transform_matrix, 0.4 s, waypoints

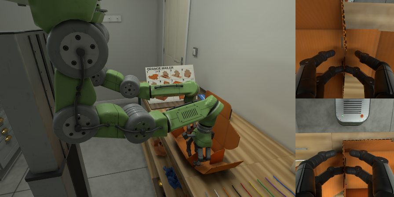R 465 -95 918, -13 0 -99, -3 100 0, 28, tips 18 -26 141, 18 18 140, -18 6 129, -18 -8 129. L 524 125 907, 2 0 -100, -2 100 0, 44, tips 19 30 147, 18 -30 146, -18 -7 139, -18 6 138. Base. Camera 156 -592 1464, 17 89 -42, 98 -20 -2
right matrix: -0.991 -0.032 -0.132 0.465 -0.031 0.999 -0.004 -0.095 0.132 0.000 -0.991 0.918; gripper: 0.028; thumb: 0.018 -0.026 0.141; index: 0.018 0.018 0.140; middle: -0.018 0.006 0.129; ring: -0.018 -0.008 0.129
left matrix: -1.000 -0.017 0.017 0.524 -0.017 1.000 0.001 0.125 -0.017 0.001 -1.000 0.907; gripper: 0.044; thumb: 0.019 0.030 0.147; index: 0.018 -0.030 0.146; middle: -0.018 -0.007 0.139; ring: -0.018 0.006 0.138
base: 0.000 0.000 0.000

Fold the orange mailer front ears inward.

right matrix: -0.990 -0.028 -0.141 0.484 -0.027 1.000 -0.007 -0.093 0.141 -0.003 -0.990 0.896; middle: -0.018 -0.002 0.126; ring: -0.018 0.000 0.125
left matrix: -1.000 -0.019 -0.002 0.522 -0.019 1.000 0.001 0.126 0.002 0.001 -1.000 0.898; middle: -0.018 0.009 0.131; ring: -0.018 -0.009 0.131
